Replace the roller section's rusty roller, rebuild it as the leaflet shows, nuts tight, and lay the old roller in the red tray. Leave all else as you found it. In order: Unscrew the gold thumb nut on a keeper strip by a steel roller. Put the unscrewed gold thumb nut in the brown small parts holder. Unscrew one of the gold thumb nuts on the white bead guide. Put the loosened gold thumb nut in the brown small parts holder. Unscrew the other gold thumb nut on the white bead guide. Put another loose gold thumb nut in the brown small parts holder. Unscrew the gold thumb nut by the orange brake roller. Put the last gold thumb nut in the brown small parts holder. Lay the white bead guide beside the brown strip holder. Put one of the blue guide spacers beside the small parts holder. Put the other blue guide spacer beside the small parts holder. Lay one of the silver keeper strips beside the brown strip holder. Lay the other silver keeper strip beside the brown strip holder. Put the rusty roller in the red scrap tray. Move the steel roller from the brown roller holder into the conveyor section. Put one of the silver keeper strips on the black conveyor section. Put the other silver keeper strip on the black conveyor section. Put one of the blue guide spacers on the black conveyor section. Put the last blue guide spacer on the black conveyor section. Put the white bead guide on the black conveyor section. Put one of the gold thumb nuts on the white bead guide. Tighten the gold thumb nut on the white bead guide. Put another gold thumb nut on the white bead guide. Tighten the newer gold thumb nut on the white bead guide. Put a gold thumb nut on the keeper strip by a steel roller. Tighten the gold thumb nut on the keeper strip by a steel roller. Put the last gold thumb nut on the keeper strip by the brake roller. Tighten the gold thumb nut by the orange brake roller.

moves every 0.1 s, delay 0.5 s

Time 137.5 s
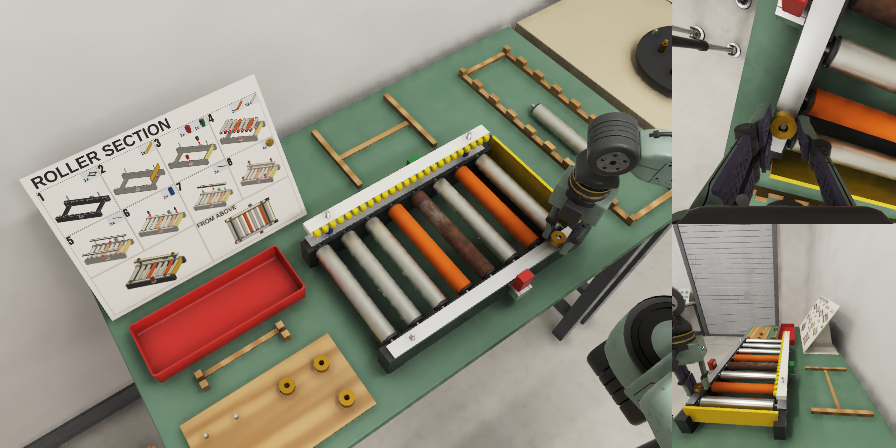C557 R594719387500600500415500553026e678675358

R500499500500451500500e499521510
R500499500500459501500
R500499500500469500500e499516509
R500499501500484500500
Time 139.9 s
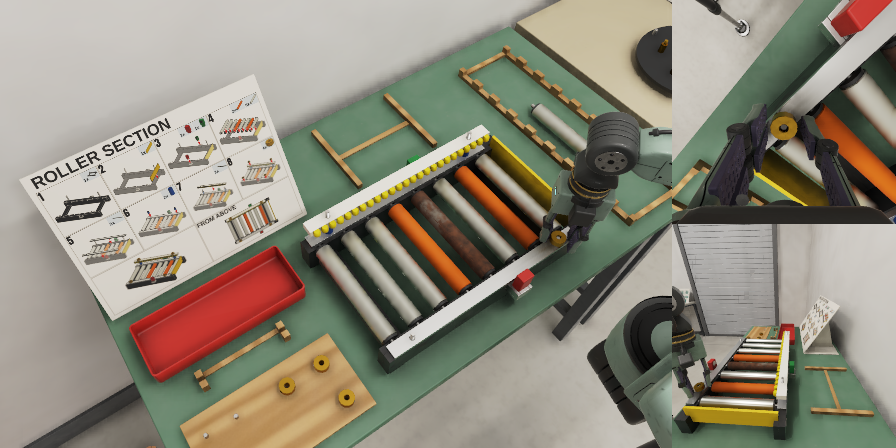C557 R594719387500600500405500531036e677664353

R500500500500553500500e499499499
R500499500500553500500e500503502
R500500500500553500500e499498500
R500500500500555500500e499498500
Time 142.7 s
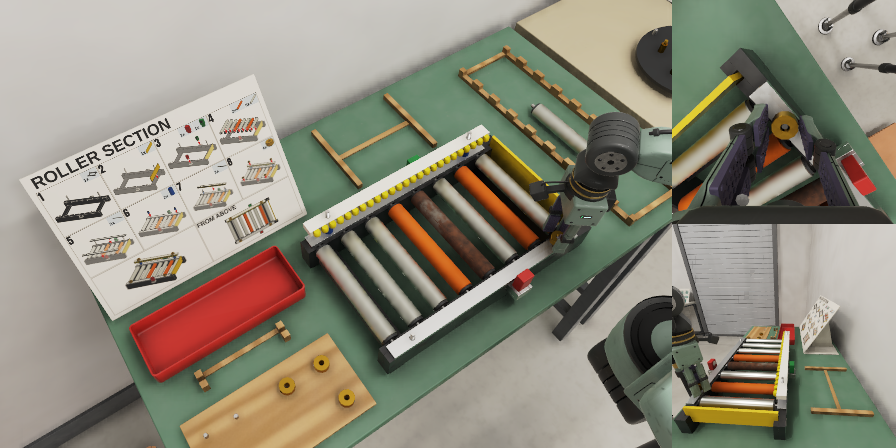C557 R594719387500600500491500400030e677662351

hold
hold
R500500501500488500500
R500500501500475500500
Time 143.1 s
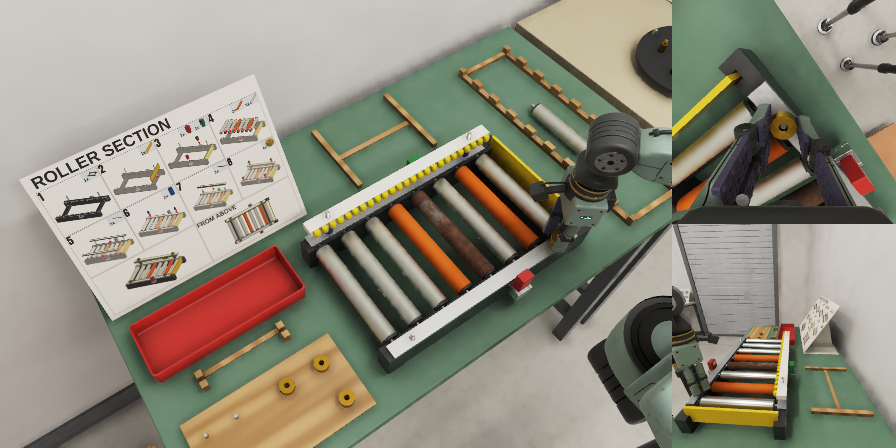C557 R594719386500600500491500400026e677662351

R500500501500463501500
R500500501500455501500
R500500501500451500500e501525514
R500500502501449500500e500511506
R500500502501448500500e500501500
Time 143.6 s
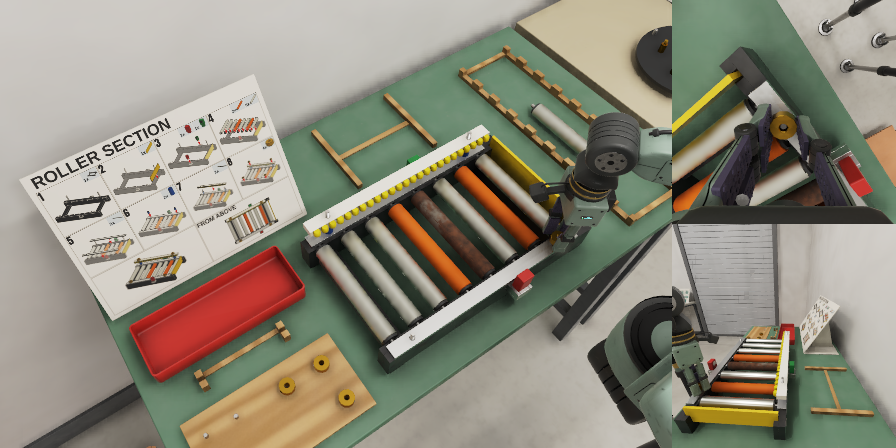C557 R594719386500600500498500400026e677663352

R500500502500449500500e500501501
R500500502500449500500e500499500
R499500502501449501500e500500500
R499500502501450501500e500500500
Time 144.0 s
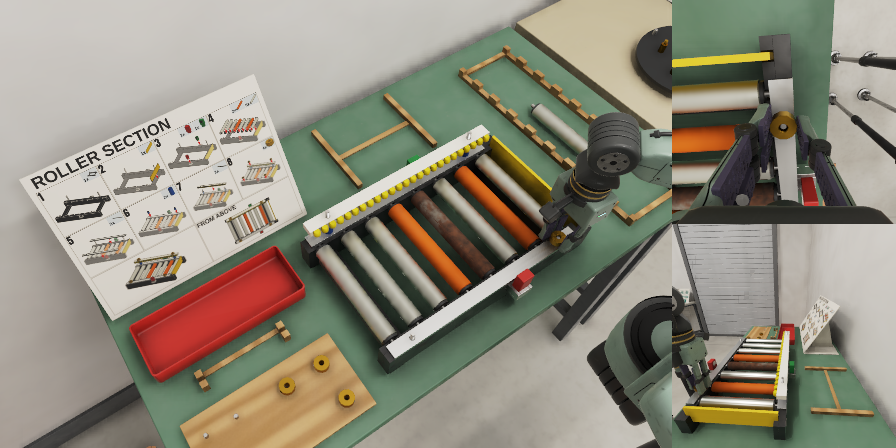C557 R594719386500600500557500418026e678674358

R499500501501449501500e500498499
R499500501501450501500e500502500
R499500501500450501500e500500499
R499500501500449501500e500501500
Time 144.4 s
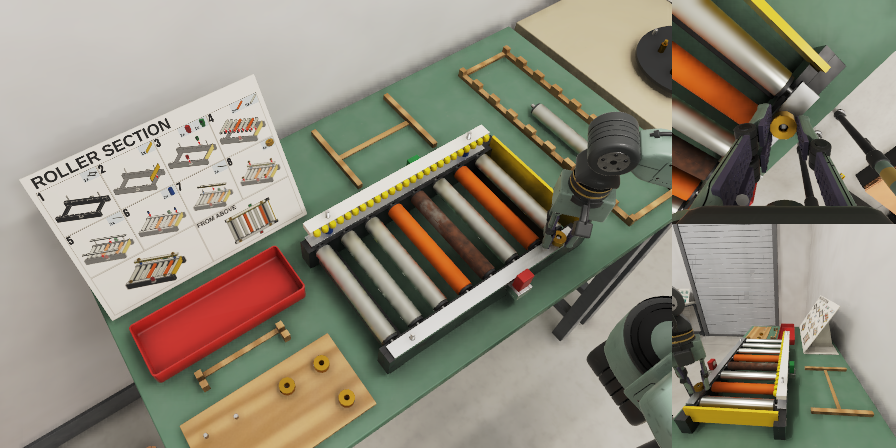C557 R594719386500600499598500482026e678674358

R499500501500449501500e500501500
R498500501500449501500e500506503
R498500501500450501500e500504502
R498500501500449501500e500500500
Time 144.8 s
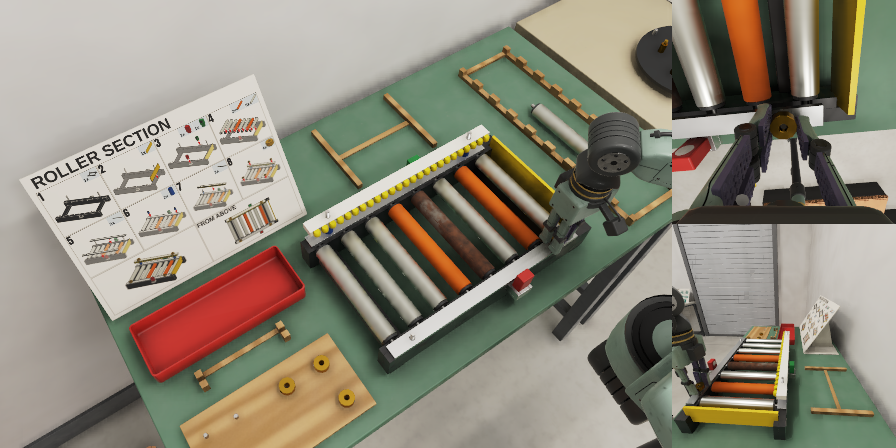C557 R594719386500600500584500554026e678674358

R499500500500449501500e500503501
R499500500500449501500e500500499
R499500500500450501500e500500500
R499500500500449501500e500501500
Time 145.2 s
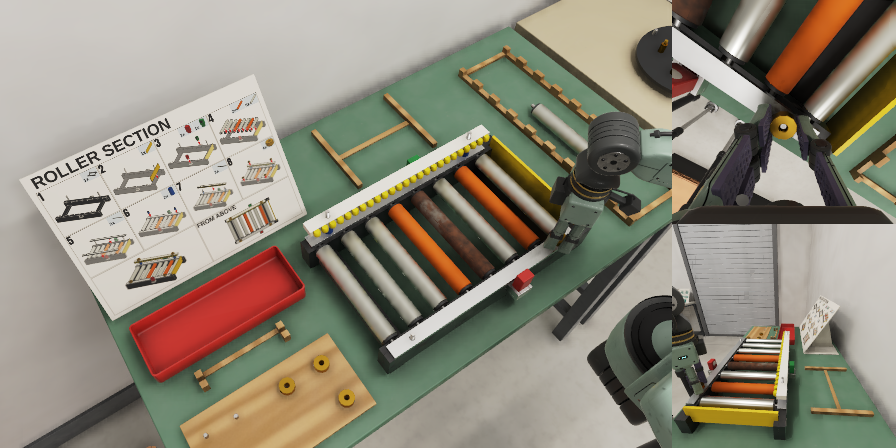C557 R594719387500600500523500597026e678675358

R499500500500450500500e500499499
R499500499500451500500e500502500
R499500499500450500500e500499499
R500500500500449500500e500500500
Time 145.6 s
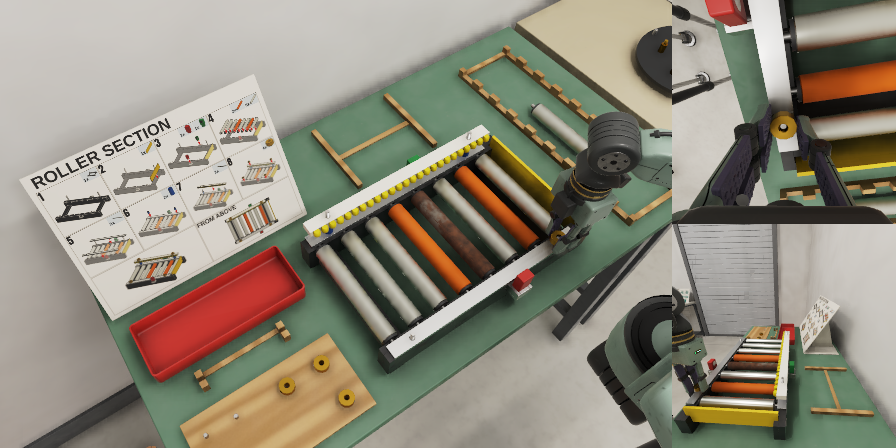C557 R594719387500600500450500586026e678675358

R500500500500450500500e501501500
R500500500500451500500e500504502
R500500500500453500500e501502501
R500500500500459500500e500505503
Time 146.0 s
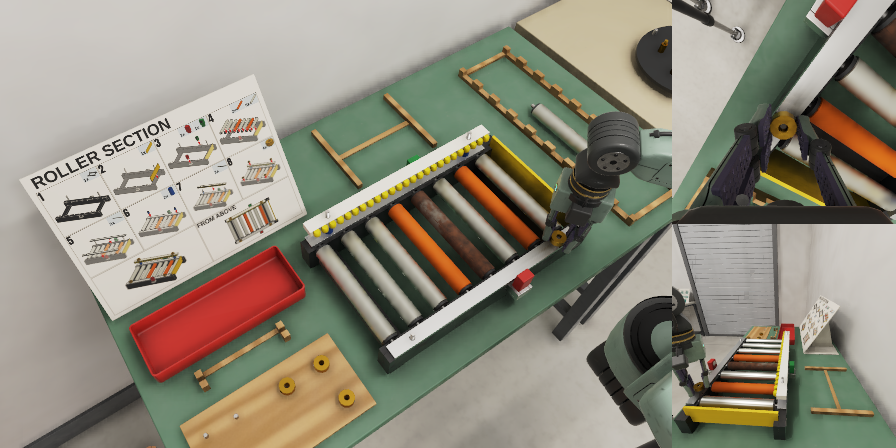C557 R594719387500600500404500527026e678675358

R500500500500470500500
R500500501500484500500
hold
hold
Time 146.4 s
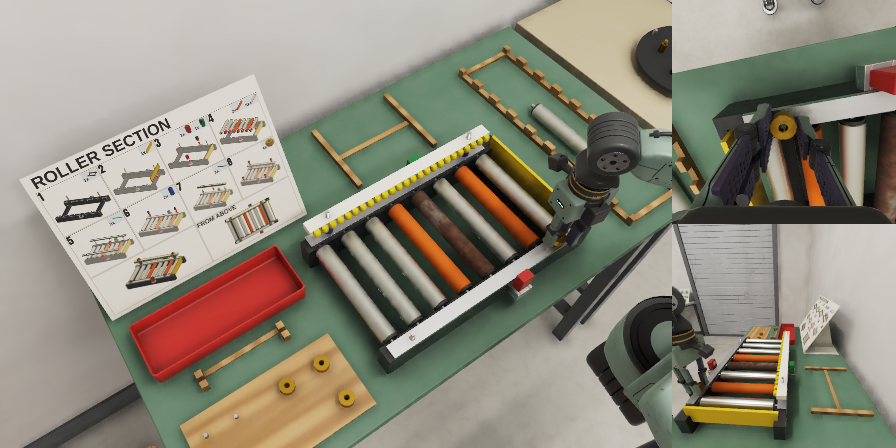C557 R594719387500600500412500453026e678676359

R500500501500500500514
R500500501500500500510
hold
hold
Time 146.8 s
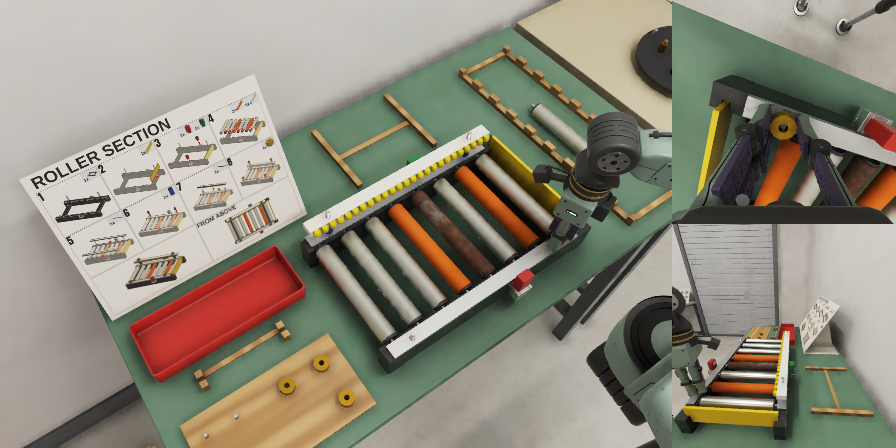C557 R594719387500600500442500418026e678679361

R500500500500503500500
R500500500500513500500e501491494
R500500499500525500500
R500499499500539500500e501478487
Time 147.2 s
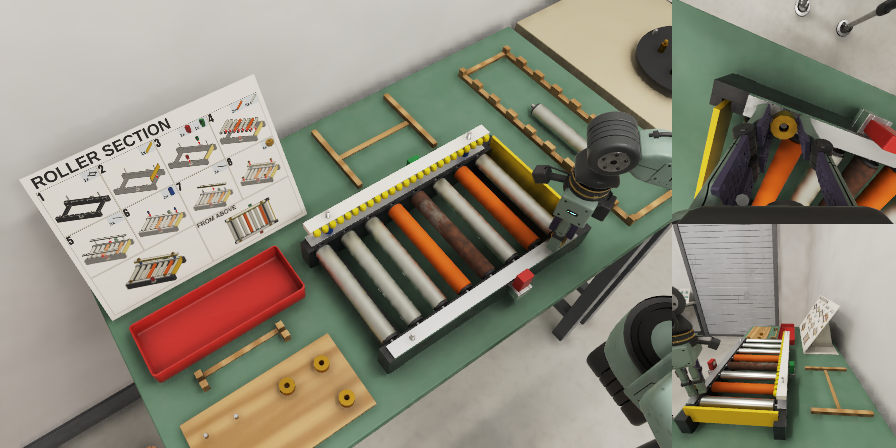C557 R594719387500600500443500418031e678679361

R500499500500548500500e500471484
R501500500500552500500e499470483
R500500500500553501500
R500500500500554501500e499487492
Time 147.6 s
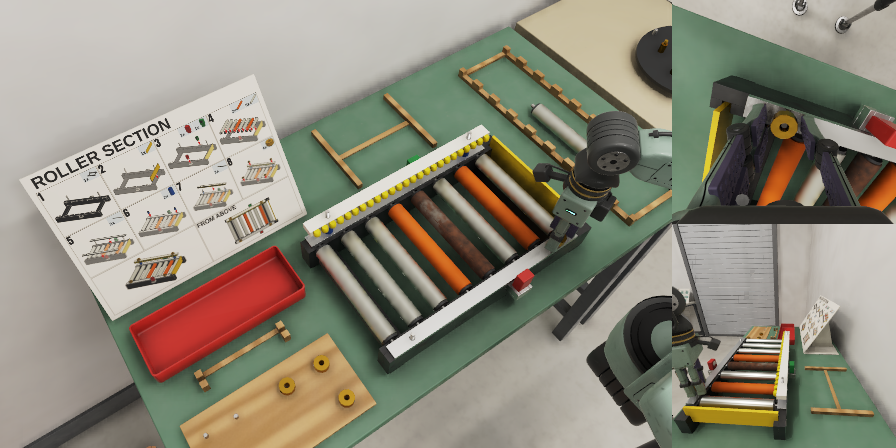C557 R594719387500600500436500423036e678677360

R500500500500554500500e500500500
R500500500500554500500e501506503
R500500500500554500500e500499499
R500500500500553500500e500498499
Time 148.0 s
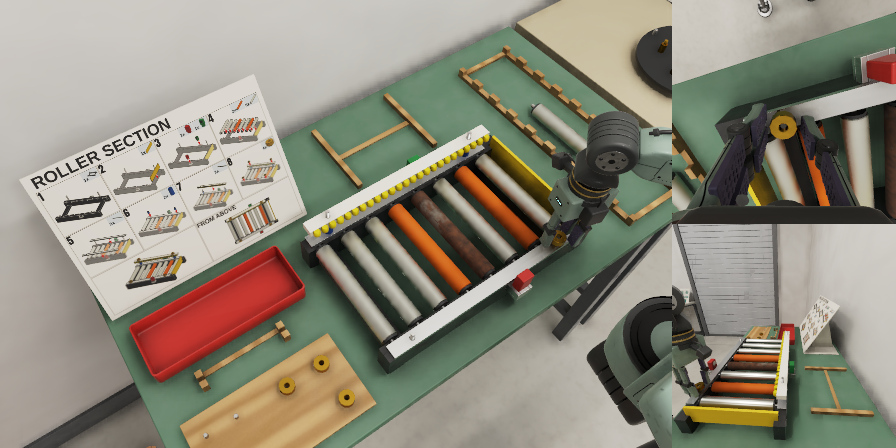C557 R594719387500600500402500480036e677666354

R500500500500552500500e500503501
R500500500500553500500e499498499
R500500500499555500500e499498499
R500500500499553500500e500502502
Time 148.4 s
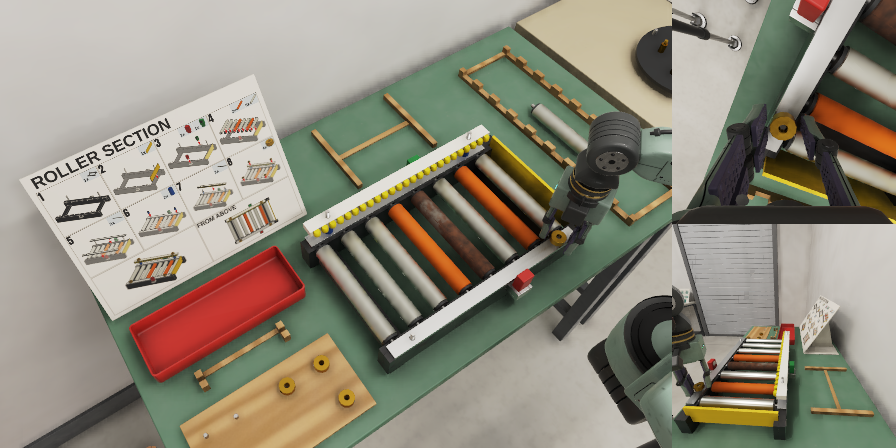C557 R594719387500600500419500559036e677664352

R500500500500554500500e500502502
R500500500500553500500e500500500
R500500500500553500500e500500500
R500500500500553500500e500499500
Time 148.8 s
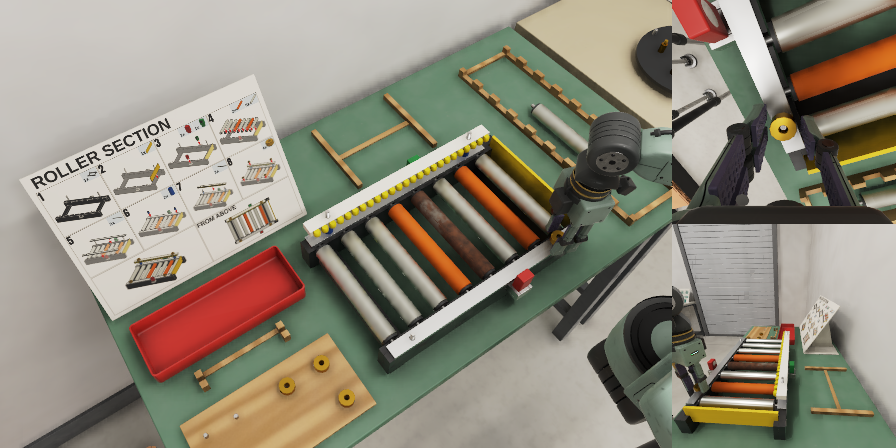C557 R594719387500600500477500597036e677663352

R500500500500554500500e500500500
R500500500500554500500e500500499
R500500500500553500500e500499499
R500500500500554500500e500500500
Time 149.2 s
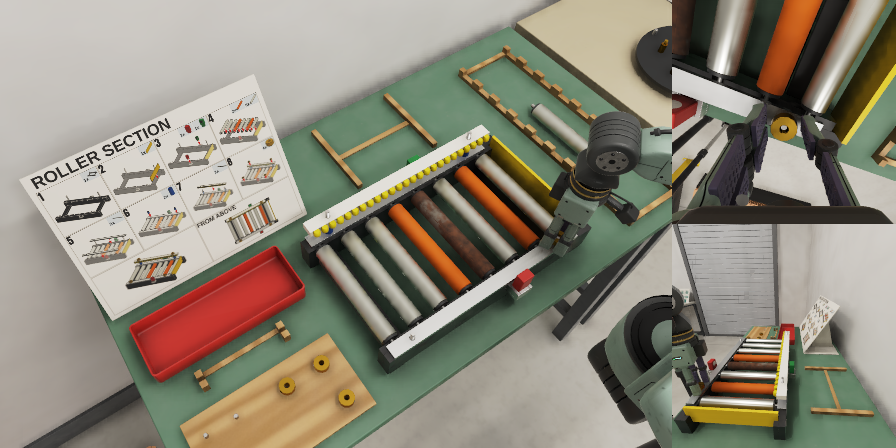C557 R594719387500600500564500577036e677663352

R500500500499553500500e501504502
R500500500499554500500e500500500
R500500500500554500500e500497498
R500500500500553500500e500498498
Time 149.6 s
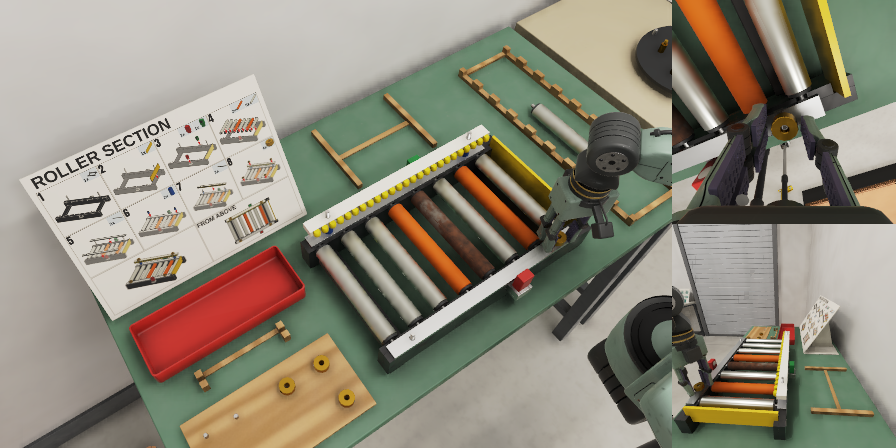C557 R594719387500600500600500507036e677663352

R500500500500553500500e499495497
R500500500500543500500
R500500500500532500500e501501500
R500500500500518500500
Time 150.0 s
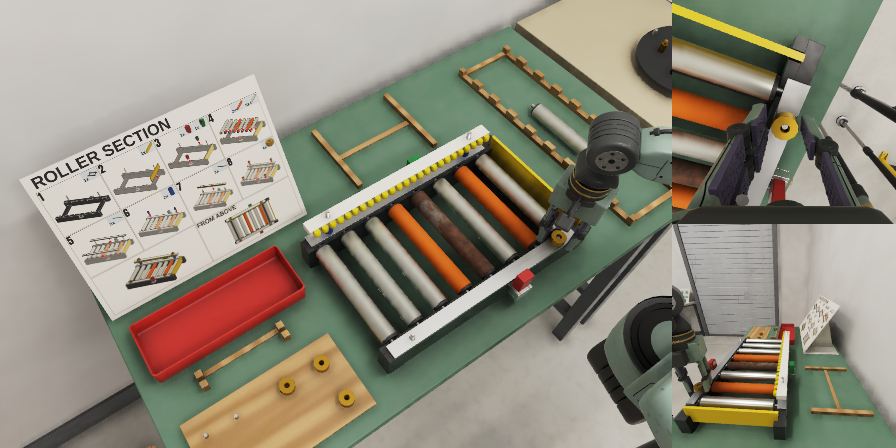C557 R594719387500600500573500432036e677663352

Re502506504
hold
R500500499500499500480
hold
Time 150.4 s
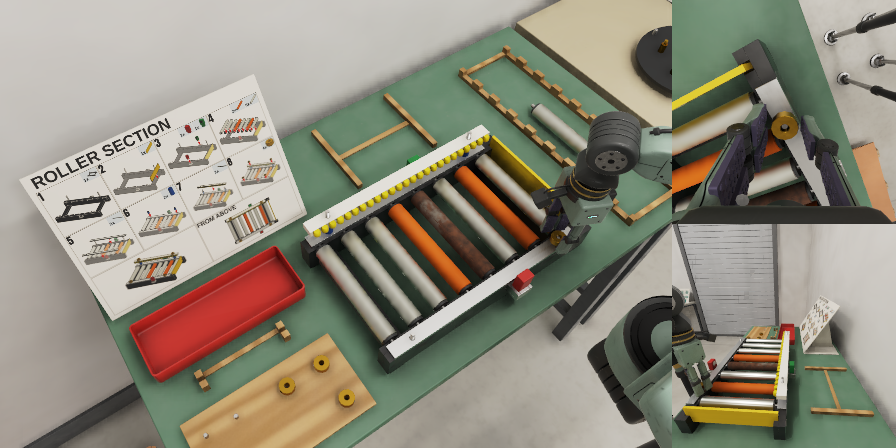C557 R594719387500600500507500400036e676660350

hold
hold
hold
hold
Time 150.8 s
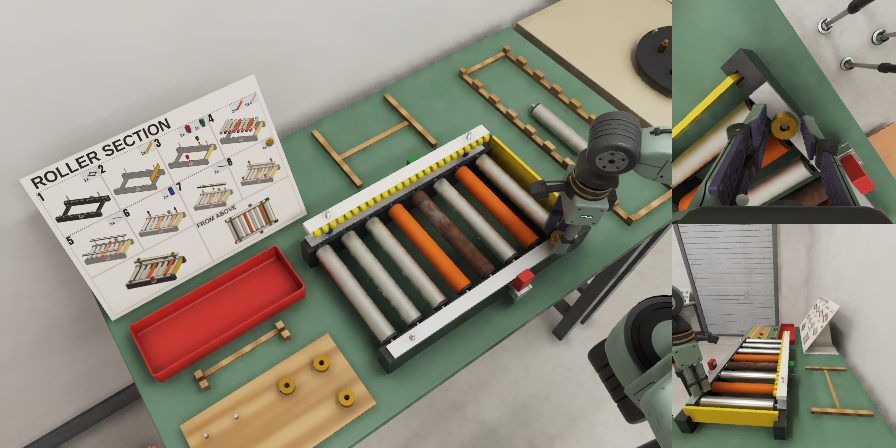C557 R594719387500600500491500400036e677662352

hold
hold
R500500501500488500500
R500500501500475500500
